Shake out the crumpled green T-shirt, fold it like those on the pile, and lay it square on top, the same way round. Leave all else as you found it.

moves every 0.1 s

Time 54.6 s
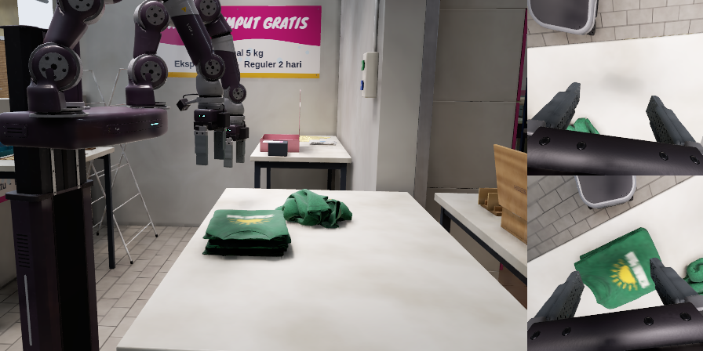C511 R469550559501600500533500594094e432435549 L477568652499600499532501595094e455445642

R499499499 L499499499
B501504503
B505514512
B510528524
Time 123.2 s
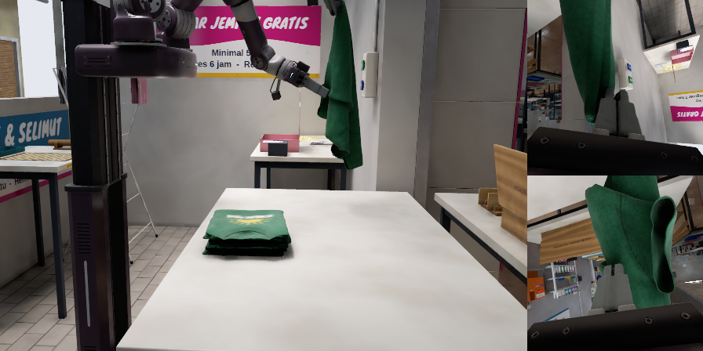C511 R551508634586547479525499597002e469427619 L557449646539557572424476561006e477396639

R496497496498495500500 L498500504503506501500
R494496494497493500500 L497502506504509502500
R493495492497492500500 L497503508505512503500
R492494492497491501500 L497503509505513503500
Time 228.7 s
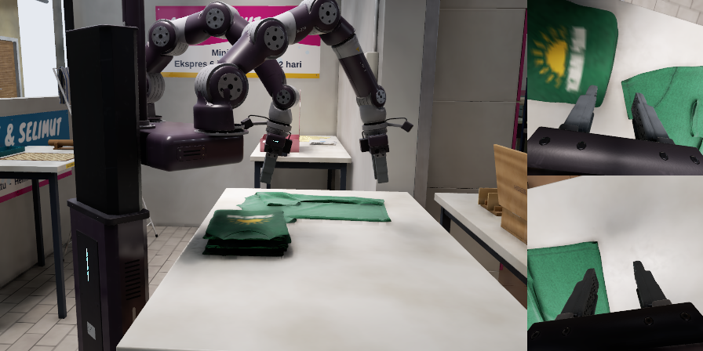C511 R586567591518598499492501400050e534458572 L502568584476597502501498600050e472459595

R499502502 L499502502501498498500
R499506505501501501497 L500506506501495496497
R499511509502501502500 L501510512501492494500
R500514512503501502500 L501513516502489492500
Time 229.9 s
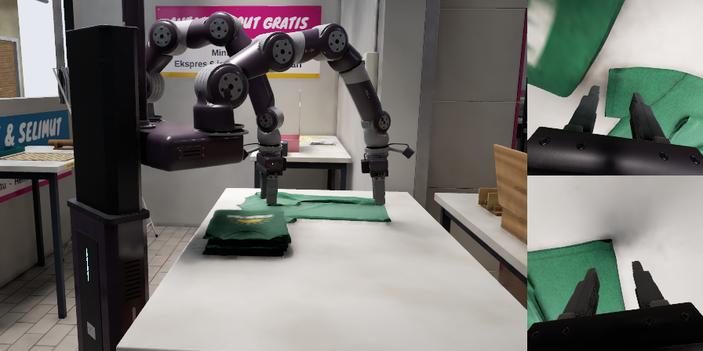C511 R587585601511599506488507401047e541476578 L505585594498600505469494595044e474466598

R499522504 L500524500
R499522503 L500524500
R499517502 L500520500
R499511502 L499514500
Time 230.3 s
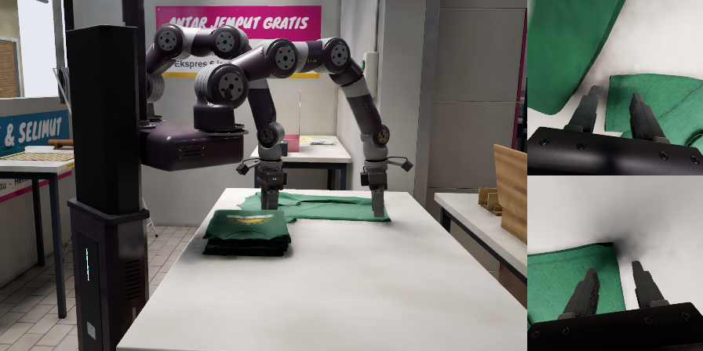C511 R588594603511599506488507401047e543483579 L505595594498600505469495595044e478475597

R499505502 L499506500
hold
hold
hold
R499499500 L499500500
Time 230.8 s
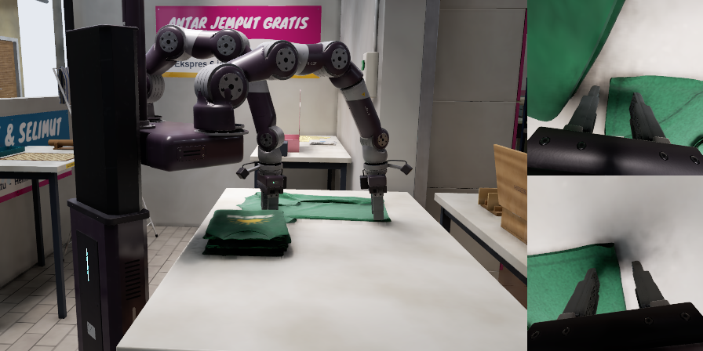C511 R588597603511599506488507401047e543485580 L505598594498600505469495595044e478476597

R499500500 L499501500
R499501500 L499502500
R499501500 L499502500
R499501500 L499501500
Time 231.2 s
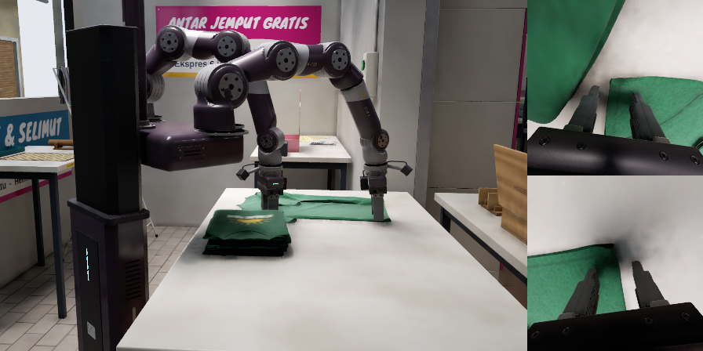C511 R588597603511599506488507401047e544486580 L505599594498600505469495595044e479477597

R499501500 L499501500
R499501500 L498501500
R499501500 L498501500
R499501500 L499501500
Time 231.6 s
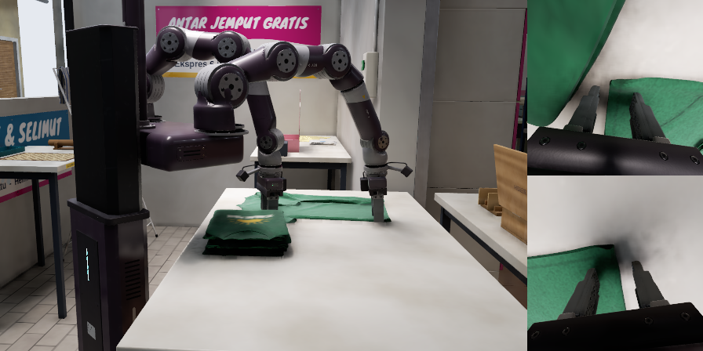C511 R588599603511599506488507401047e544486580 L505600594498600505469495595044e479478597

R499502500 L499502500
hold
R499501500 L499501500
R499501500 L499501500
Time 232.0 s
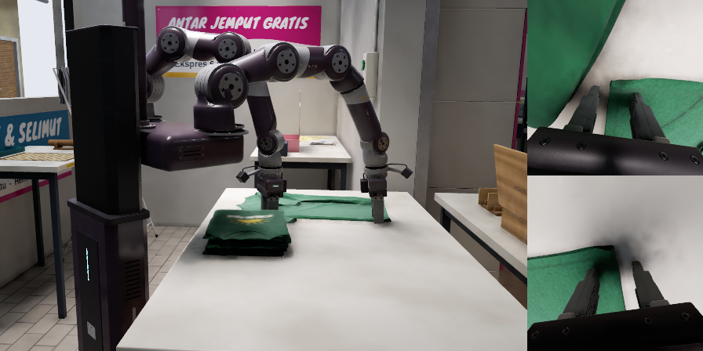C511 R588600603511599506488507401047e544487580 L505601594498600505469495595044e479479597

R499501500 L498502501
R500501500 L498502501
R499501500 L499502500
R499501500 L499501500
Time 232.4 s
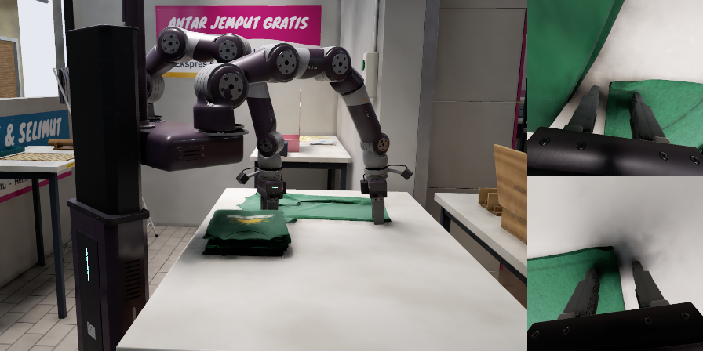C511 R588600603511599506488507401047e544488580 L505602594498600505469495595044e479480597

L499501500
R499502500 L499501500
L500502500
hold
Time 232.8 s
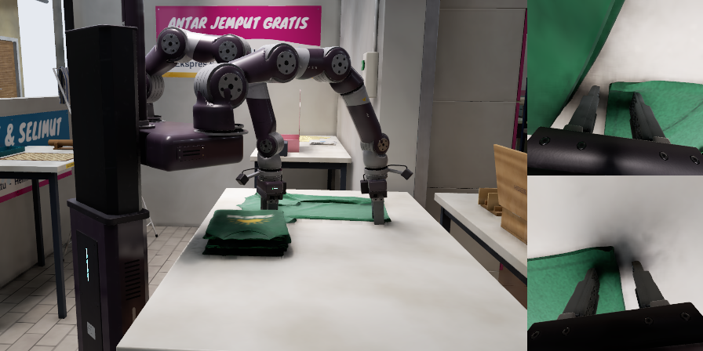C511 R588600603511599505488507401047e544489580 L505602594498600505469495595044e480480597

R499501500
hold
R499502500
R499502501500500500494 L499501501500500499496
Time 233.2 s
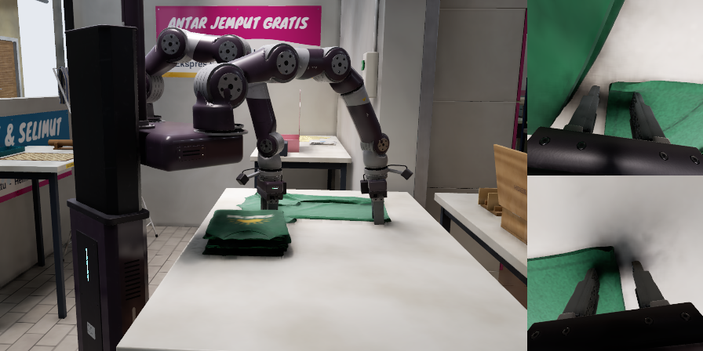C511 R588600603511599505488507401047e544489580 L505602594498600505469495595043e480480597

R499502502
R499501503500500499493 L499501502500500500495
R499501504501500499500 L498501503
R499501504501500500495 L498501504500500500496
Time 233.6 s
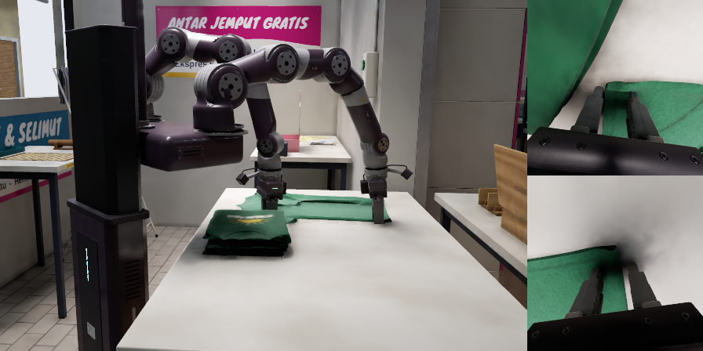C511 R588600604511599505488507401031e544489581 L505602594498600505469495595031e480480598

R499501504 L498501504
R499501504500500500495 L498501503500500500493
R499501505 L498501503
R499501504501500499493 L498501503500500500497
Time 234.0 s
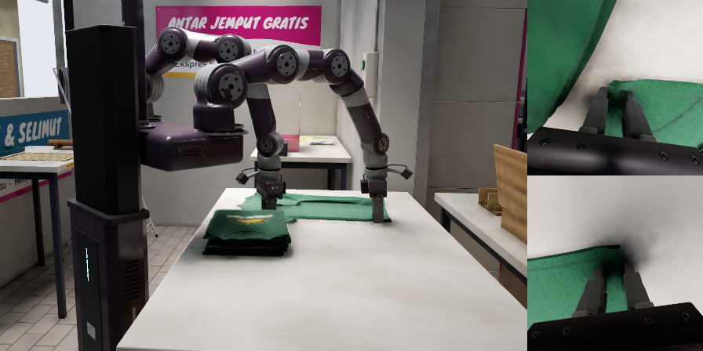C511 R588601605511599505488506401027e544490581 L505602595498600505469495595024e480480598

R499501503 L497501503
R499501502500500500497 L497501503500500500495
R499501503 L498501503
R499501503500500500494 L498501503500500500496
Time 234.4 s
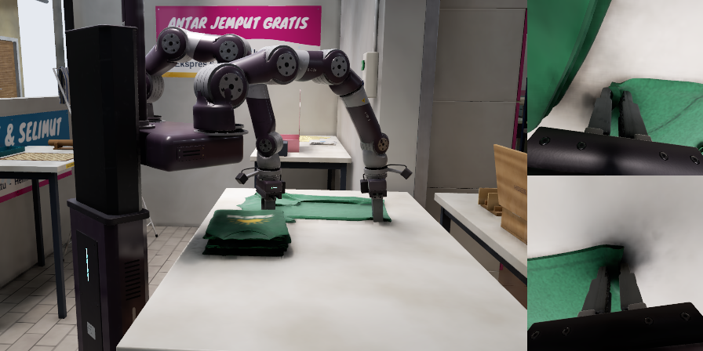C511 R589601606511599505488507401017e544490582 L504602596498600505469495595016e480480599

R499501503 L498501503
R499501502500500500495 L498502503500500499494
R499501503500500500495 L497501504500500500494
R499502503
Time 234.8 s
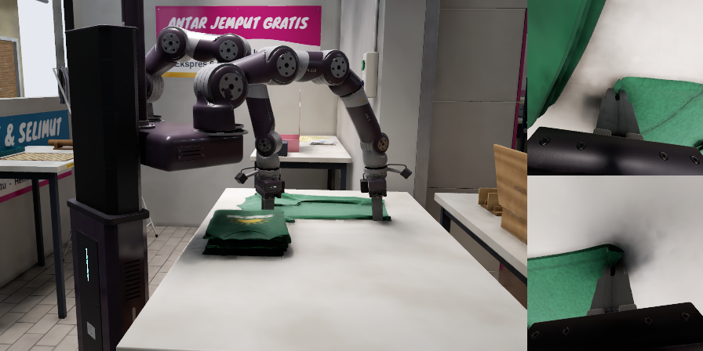C511 R589600608511599506488507401004e544490582 L504602598498600505469495595004e480479600

R499501502 L498502502500500500500
hold
hold
hold
R499502500
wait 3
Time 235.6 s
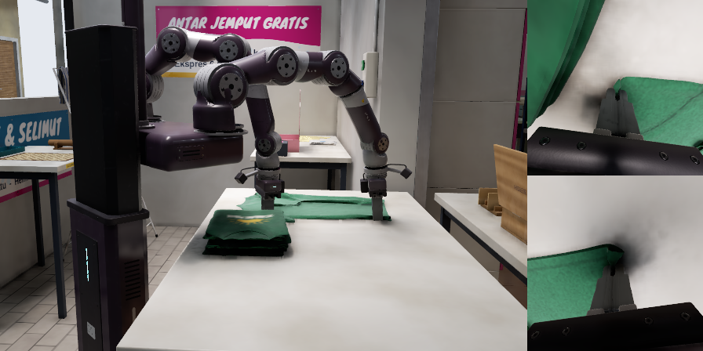C511 R589600608511599506488507401004e543491582 L504602598499600505469495595004e480479600

R499500500 L498497502
R499497500 L498493503
R499493500 L498487503
R498490500499500499500 L498482503500500501500
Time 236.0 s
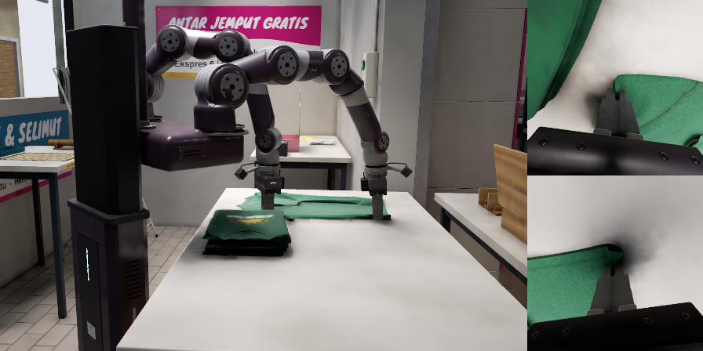C511 R589599608511599506488507401003e543490582 L504598599498600505469495595004e479477600

R498489501 L499480503500501501500
R499490502498499499500 L499480505499503501500
R499492502498498499500 L500481507499504501500
R500492503497498499500 L500481509499504501500
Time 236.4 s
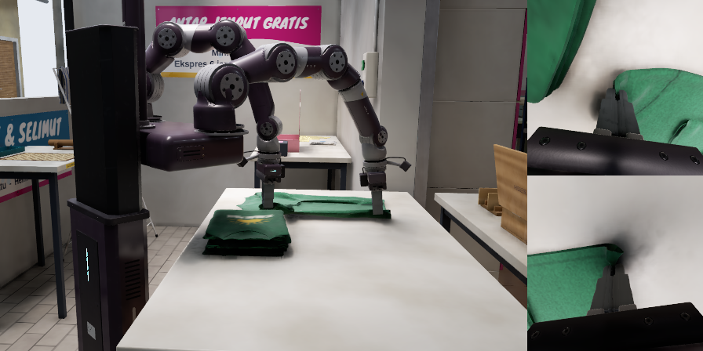C511 R589596609512599503490505401003e542487583 L504590601497600504473496596004e476470603

R499492504497499499500 L501481510499504500500
R499492504498499499500 L500482511498503500500
R499493504498498499500 L500484511498503501500
R499494504498498499500 L500485512499504501500
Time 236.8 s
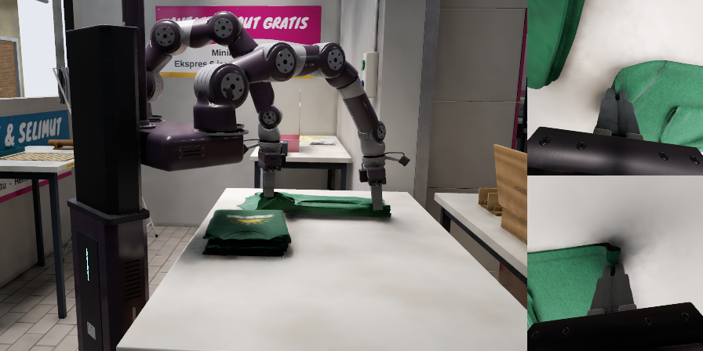C511 R589593610513599500492501400003e541485585 L505583605497600501478498598004e474464607

R499495505498499499500 L501487513499505501500
R500495505 L501489514499505501500
R500496505499499499500 L501490515500506501500
R499496505 L501490515500506501500
